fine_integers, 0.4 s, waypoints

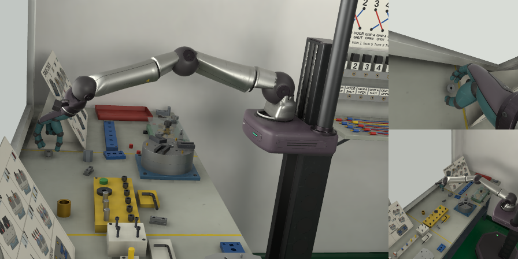R 831 27 41, -1 0 -100, 82 -57 -1, 44, tips 15 17 125, 23 77 125, 6 77 126, -10 40 66, -21 39 60. Base. Camera 806 1627 631, -26 -92 -30, -97 23 11
83061,2686,4150,-27776,-14580,182,4443,1482,1717,12456,2345,7664,12534,594,7656,12559,-1009,3980,6625,-2143,3883,5988,0,0,0

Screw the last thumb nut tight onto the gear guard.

83189,1344,2820,-27793,-14573,152,4481,1483,1650,12484,2342,7669,12531,592,7662,12555,-1011,3985,6627,-2164,3880,5955,4,0,0
